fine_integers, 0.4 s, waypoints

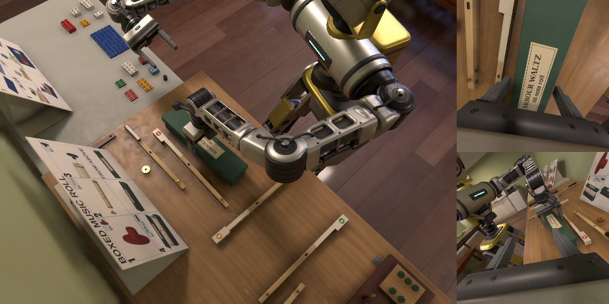R 453 -276 984, -35 91 -20, 92 30 -25, 76. L 434 -23 842, 0 0 -100, -94 -35 0, 86. Base. Camera 622 478 1805, -22 -40 -89, -90 43 3
45335,-27592,98438,-12240,-13559,-6745,7628,43353,-2319,84179,25836,-17844,-12,8614,0,0,0

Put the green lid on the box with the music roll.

45314,-27573,98475,-12238,-13554,-6725,7628,43446,-2334,85572,25864,-17847,32,8614,-8,1,2
